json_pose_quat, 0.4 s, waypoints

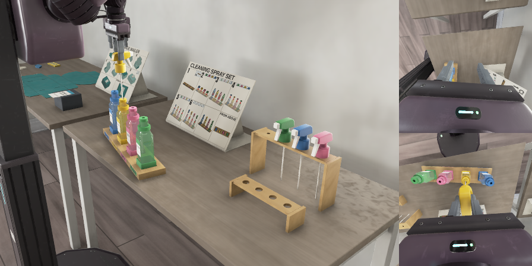R 314 32 368, 0 0 -100, 7 100 0, 23. L 476 349 344, 0 0 -100, 98 -18 0, 58. Base. Camera -350 -1273 679, 57 72 -40, 78 -63 0
{"right": {"position": [0.314, 0.032, 0.368], "rotation": [0.002, -0.037, -0.999, -0.001], "gripper": 0.023}, "left": {"position": [0.476, 0.349, 0.344], "rotation": [0.000, -0.770, -0.638, 0.003], "gripper": 0.058}, "base": [0.000, 0.000, 0.000]}

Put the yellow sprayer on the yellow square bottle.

{"right": {"position": [0.315, 0.032, 0.290], "rotation": [-0.001, -0.008, -1.000, -0.006], "gripper": 0.000}, "left": {"rotation": [0.001, -0.770, -0.638, 0.003]}}
